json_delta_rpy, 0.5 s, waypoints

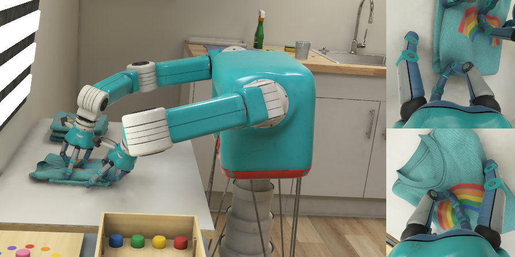R 544 40 759, 27 0 -96, -96 -3 -27, 0, tips 0 -5 122, 76 0 121, 0 2 121, -76 0 121. L 434 100 758, 48 -31 -82, 68 -46 57, 0, tips 0 5 123, 75 0 122, 0 -1 122, -75 0 122. Base. Camera 296 1572 1343, -6 -96 -28, -100 4 8

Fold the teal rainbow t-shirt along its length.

{"right": {"position": {"x": -5.7, "y": -8.3, "z": -1.7}, "rotation": {"roll": 0.1, "pitch": 0.0, "yaw": -5.6}, "thumb": {"thumb_x": 0.0, "thumb_y": 25.9, "thumb_z": -21.3}, "index": {"index_x": -0.3, "index_y": 0.0, "index_z": 0.2}, "middle": {"middle_x": 0.0, "middle_y": -33.8, "middle_z": -34.6}, "ring": {"ring_x": 0.6, "ring_y": 0.0, "ring_z": 0.2}}, "left": {"position": {"x": -0.4, "y": 2.0, "z": -1.7}, "rotation": {"roll": 0.0, "pitch": 0.0, "yaw": -5.5}, "thumb": {"thumb_x": 0.0, "thumb_y": -27.4, "thumb_z": -24.3}, "index": {"index_x": -0.1, "index_y": 0.0, "index_z": 0.1}, "middle": {"middle_x": 0.0, "middle_y": 35.6, "middle_z": -37.2}, "ring": {"ring_x": -0.1, "ring_y": 0.0, "ring_z": -0.1}}, "base": {"forward": 0.7, "left": 0.0, "turn_left": 0.0}}
